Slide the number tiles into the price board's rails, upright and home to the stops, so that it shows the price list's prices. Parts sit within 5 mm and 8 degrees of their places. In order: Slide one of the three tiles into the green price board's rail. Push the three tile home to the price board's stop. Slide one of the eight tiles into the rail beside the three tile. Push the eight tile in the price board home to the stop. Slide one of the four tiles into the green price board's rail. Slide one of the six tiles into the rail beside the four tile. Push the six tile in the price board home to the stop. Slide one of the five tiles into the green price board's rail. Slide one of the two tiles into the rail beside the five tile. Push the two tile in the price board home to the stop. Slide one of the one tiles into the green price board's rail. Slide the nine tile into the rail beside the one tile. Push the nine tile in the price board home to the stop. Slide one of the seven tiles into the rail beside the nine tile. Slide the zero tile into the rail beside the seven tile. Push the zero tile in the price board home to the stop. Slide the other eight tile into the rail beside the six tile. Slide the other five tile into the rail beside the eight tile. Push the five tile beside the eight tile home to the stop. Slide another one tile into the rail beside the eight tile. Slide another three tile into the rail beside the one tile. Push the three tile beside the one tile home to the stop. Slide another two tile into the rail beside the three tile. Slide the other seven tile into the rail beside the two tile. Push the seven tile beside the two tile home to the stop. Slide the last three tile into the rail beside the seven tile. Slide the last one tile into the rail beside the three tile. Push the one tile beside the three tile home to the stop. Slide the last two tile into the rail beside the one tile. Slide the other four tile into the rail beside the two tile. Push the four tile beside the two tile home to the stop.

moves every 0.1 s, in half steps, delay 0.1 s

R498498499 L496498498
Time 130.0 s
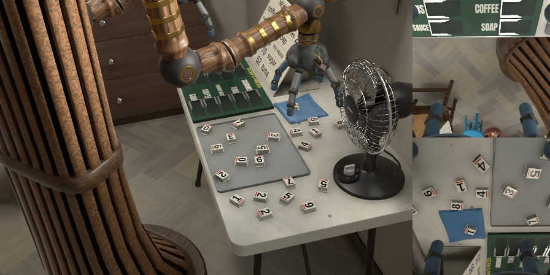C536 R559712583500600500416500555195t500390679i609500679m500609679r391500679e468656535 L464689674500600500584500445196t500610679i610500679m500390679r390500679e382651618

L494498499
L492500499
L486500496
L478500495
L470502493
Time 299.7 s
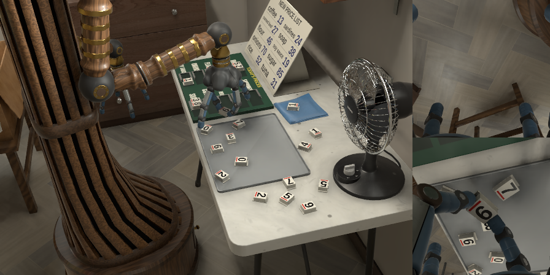C536 R493743621500600499576499434030t500476677i617500676m500525678r384500677e401687574 L377807740500600500544500410196t500610679i610500679m500390679r390500679e326679671

R456496585500466500500
R456498584502466501500
R456502584502464501500t500517491m500473485
R456502584502464501500
R457500586501466503500
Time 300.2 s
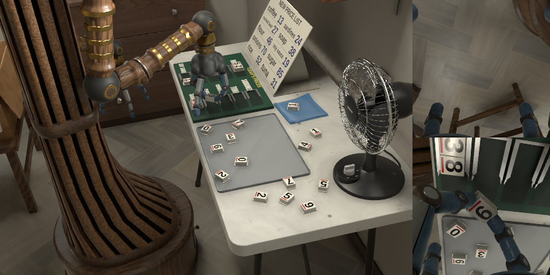C536 R480743645501600499593499464030t500476678i616500677m500525678r384500677e405688574 L377807740500600500544500410196t500610679i610500679m500390679r390500679e326679671

R459500589501466503500t500517491m500475486
R459500589502464501500t500516491m500476486
R456502585502464501500t500515492m500477487
R456506584502466501500
R457510582502466501500m500478488
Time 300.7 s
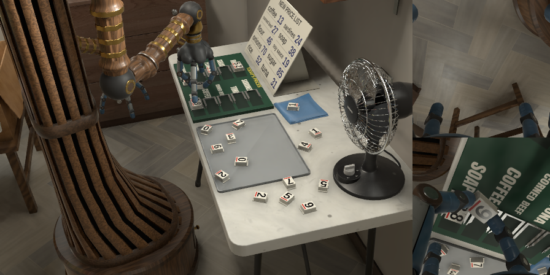C536 R468744670501600498600499497030t500475678i616500677m500525678r384500677e418689581 L377807740500600500544500410196t500610679i610500679m500390679r390500679e326679671

R460510581502468501500
R467512571504472502500
R474516554503478503500t500514492
R484518532501486503500
R494518513502494501500m500479488
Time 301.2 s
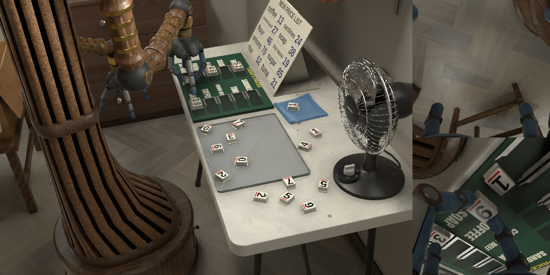C536 R460748686501600498598500520030t500475678i616500677m500525678r384500677e427689589 L378807741500600500544500410196t500610679i610500679m500390679r390500679e326679671

R499514502m500478488
hold
R500500496t500516492m500477487
hold
hold
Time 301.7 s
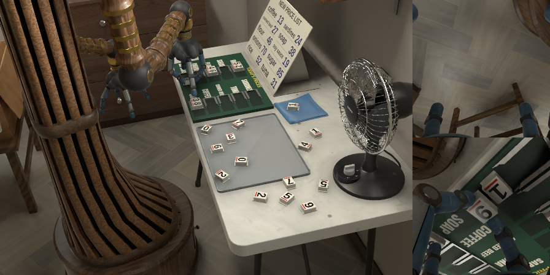C536 R460750687500600499598500521030t500475678i616500677m500525678r384500677e428689590 L377807741500600500544500410196t500610679i610500679m500390679r390500679e326679671

hold
hold
Rt500514492m500479488
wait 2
Rt500514493i510500494m500480489r491500494
Ri512500493r489500493
Ri512500493r488500493
R500498496i512500492r487500491
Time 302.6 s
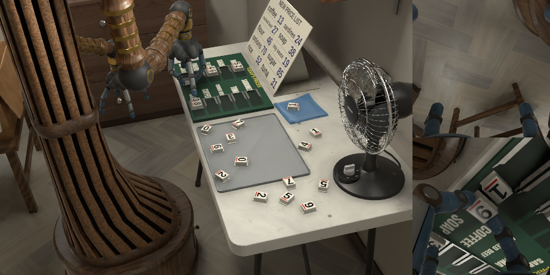C536 R460750687500600499598500521030t500475678i625500672m500525678r376500672e428689590 L377807741500600500544500410196t500610679i610500679m500390679r390500679e326679671

Ri511500492r487500491
Ri510500492r489500491
Ri507500494r493500494
hold
hold
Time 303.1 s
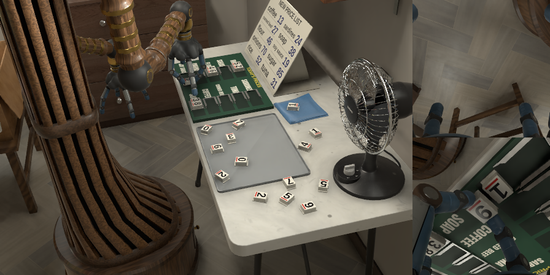C536 R460750687500600499598500521030t500475678i639500661m500525678r362500661e428689589 L377807741500600500544500410196t500610679i610500679m500390679r390500679e326679671

R499502497
R499508497
R499510497
R498508499
R498508499
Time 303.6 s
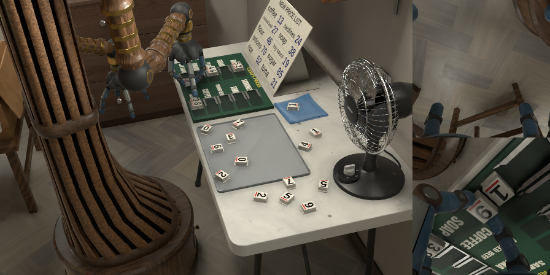C536 R460752687500600499598500521030t500475678i639500661m500525678r362500662e427689589 L378807741500600500544500410196t500610679i610500679m500390679r390500679e326679671

R499508497
R499508497
R498508499
R497506503
R496502509
